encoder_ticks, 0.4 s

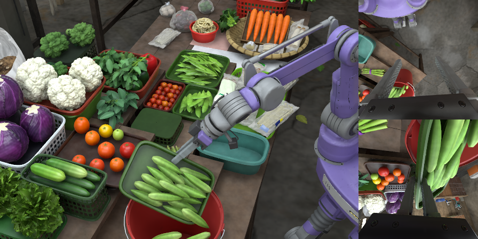R joints -8 9 89 -27 48 57, 603 -168 301, 61 -24 -75, 54 82 18, 14. L joints -4 -19 39 -1 83 4, 211 162 502, 0 0 -100, 0 100 0, 80. Torso joints 293. Camera 911 583 1179, -29 -68 -67, -91 41 -2
1956,2146,3059,1743,2597,2691,14,1998,1833,2490,2041,2988,2098,80,293

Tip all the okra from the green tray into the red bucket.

1891,2174,3052,1590,2663,2756,9,1999,1832,2490,2042,2988,2097,80,293
